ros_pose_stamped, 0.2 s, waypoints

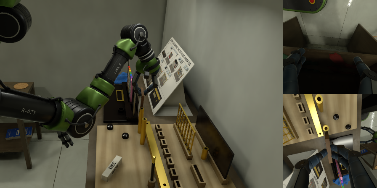R 541 183 975, -10 10 -99, -99 12 11, 5, tips 0 -13 145, 12 8 146, -12 9 146. L 232 295 682, 48 0 -88, 0 100 0, 126, tips 0 72 146, 12 -71 147, -12 -71 147. Base. Camera 384 -650 1423, 16 86 -48, 99 -14 7
right_pose: {position: {x: 0.5413, y: 0.1825, z: 0.9746}, orientation: {x: 0.661, y: -0.748, z: -0.068, w: 0.005}}
right_gripper: {position: 0.0048}
right_thumb: {thumb_x: 0.0000, thumb_y: -0.0132, thumb_z: 0.1452}
right_index: {index_x: 0.0115, index_y: 0.0084, index_z: 0.1464}
right_middle: {middle_x: -0.0115, middle_y: 0.0091, middle_z: 0.1462}
left_pose: {position: {x: 0.2318, y: 0.2951, z: 0.6820}, orientation: {x: -0.003, y: 0.969, z: -0.002, w: 0.247}}
left_gripper: {position: 0.1256}
left_thumb: {thumb_x: 0.0000, thumb_y: 0.0719, thumb_z: 0.1455}
left_index: {index_x: 0.0115, index_y: -0.0709, index_z: 0.1467}
left_middle: {middle_x: -0.0115, middle_y: -0.0707, middle_z: 0.1465}
base: {forward: 0.0000, left: 0.0000, turn_left: 0.000}

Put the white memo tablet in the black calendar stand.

right_pose: {position: {x: 0.5412, y: 0.1830, z: 0.9747}, orientation: {x: 0.661, y: -0.748, z: -0.068, w: 0.005}}
right_gripper: {position: 0.0000}
right_thumb: {thumb_x: 0.0000, thumb_y: -0.0016, thumb_z: 0.1408}
right_index: {index_x: 0.0115, index_y: -0.0023, index_z: 0.1417}
right_middle: {middle_x: -0.0115, middle_y: -0.0020, middle_z: 0.1409}
left_pose: {position: {x: 0.2317, y: 0.2954, z: 0.6818}, orientation: {x: -0.003, y: 0.969, z: -0.002, w: 0.247}}
left_gripper: {position: 0.1254}
left_thumb: {thumb_x: 0.0000, thumb_y: 0.0718, thumb_z: 0.1451}
left_index: {index_x: 0.0115, index_y: -0.0703, index_z: 0.1469}
left_middle: {middle_x: -0.0115, middle_y: -0.0705, middle_z: 0.1470}
base: {forward: 0.0000, left: 0.0026, turn_left: 0.000}
